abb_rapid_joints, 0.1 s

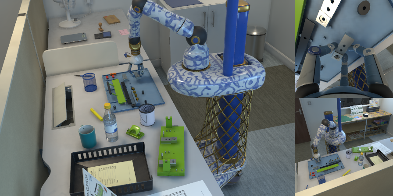R joints 24 55 -31 109 53 31 81, 340 -325 55, 0 0 -100, -99 -13 0, 26, tips 0 -26 147, 13 11 145, -15 12 144. Torso joints 593. Base. Camera 635 1588 1106, -15 -83 -54, -97 22 -6
MoveAbsJ [24.4,54.7,-30.7,109.5,52.8,31.5,80.6], vmax, fine, tool0;
g_MoveTo 25.6;
Set_thumb [0.0,-25.8,147.0];
Set_index [13.0,11.5,144.7];
Set_middle [-15.5,11.6,144.0];
Set_torso [592.9];
Set_base [0.0,0.0,0.0];

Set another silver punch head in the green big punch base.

MoveAbsJ [22.9,52.0,-32.7,110.7,50.8,33.3,81.6], vmax, fine, tool0;
g_MoveTo 10.8;
Set_thumb [0.0,-15.6,142.9];
Set_index [7.7,4.1,141.1];
Set_middle [-11.7,6.7,141.7];
Set_base [0.1,-0.1,0.0];
